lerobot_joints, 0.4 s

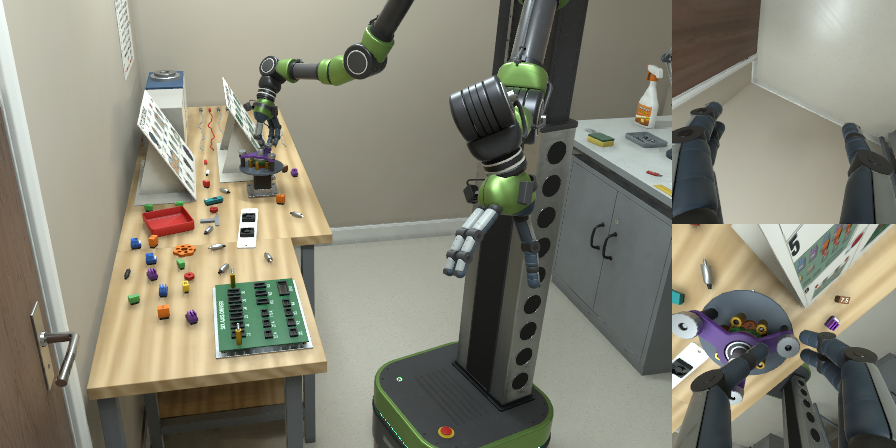R joints 58 24 60 36 -88 83, 398 -631 952, -6 -3 -100, -81 -58 7, 34, tips 0 -26 146, 12 25 147, -12 25 147. L joints 41 37 76 -30 -114 -46, 532 686 1181, 33 34 -88, -94 6 -33, 126, tips 0 75 145, 12 -74 147, -12 -74 147. Torso joints 840. Base. Camera 1103 1327 1654, -40 -81 -43, -90 44 1
{"right_j1.pos": 58.4, "right_j2.pos": 23.6, "right_j3.pos": 60.1, "right_j4.pos": 36.0, "right_j5.pos": -87.6, "right_j6.pos": 83.4, "right_grip.pos": 27, "right_thumb_x.pos": 0.0, "right_thumb_y.pos": -25.5, "right_thumb_z.pos": 145.5, "right_index_x.pos": 11.5, "right_index_y.pos": 25.1, "right_index_z.pos": 146.9, "right_middle_x.pos": -11.5, "right_middle_y.pos": 25.3, "right_middle_z.pos": 146.7, "left_j1.pos": 40.9, "left_j2.pos": 36.7, "left_j3.pos": 76.0, "left_j4.pos": -30.0, "left_j5.pos": -113.7, "left_j6.pos": -45.9, "left_grip.pos": 100, "left_thumb_x.pos": 0.0, "left_thumb_y.pos": 75.2, "left_thumb_z.pos": 145.4, "left_index_x.pos": 11.5, "left_index_y.pos": -74.1, "left_index_z.pos": 146.5, "left_middle_x.pos": -11.5, "left_middle_y.pos": -74.1, "left_middle_z.pos": 146.5, "t1.pos": 840.1, "forward.pos": 0.0, "left.pos": 0.0, "turn_left.pos": 0.0}

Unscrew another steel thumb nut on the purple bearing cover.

{"right_j1.pos": 57.4, "right_j2.pos": 16.9, "right_j3.pos": 70.0, "right_j4.pos": 30.9, "right_j5.pos": -66.4, "right_j6.pos": 119.8, "right_grip.pos": 27, "right_thumb_x.pos": 0.0, "right_thumb_y.pos": -25.8, "right_thumb_z.pos": 145.8, "right_index_x.pos": 11.5, "right_index_y.pos": 25.1, "right_index_z.pos": 146.9, "right_middle_x.pos": -11.5, "right_middle_y.pos": 25.9, "right_middle_z.pos": 146.3, "left_j1.pos": 41.0, "left_j2.pos": 36.6, "left_j3.pos": 76.4, "left_j4.pos": -30.0, "left_j5.pos": -113.8, "left_j6.pos": -46.0, "left_grip.pos": 100, "left_thumb_x.pos": 0.0, "left_thumb_y.pos": 75.2, "left_thumb_z.pos": 145.4, "left_index_x.pos": 11.5, "left_index_y.pos": -74.1, "left_index_z.pos": 146.5, "left_middle_x.pos": -11.5, "left_middle_y.pos": -74.1, "left_middle_z.pos": 146.5, "t1.pos": 840.0, "forward.pos": 0.3, "left.pos": -0.1, "turn_left.pos": 0.0}
